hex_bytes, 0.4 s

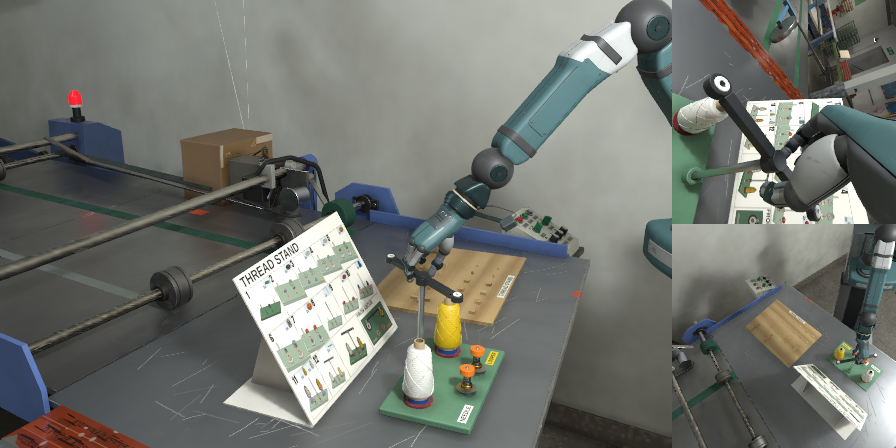R 152 528 1251, -18 94 29, -86 0 -52, 20, tips 15 23 124, 15 71 125, 7 43 74. Base. Camera 757, -1 32 95, 100 2 0

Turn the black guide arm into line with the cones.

8568297E87EF8057DACC3800800800800800800800800800800800800
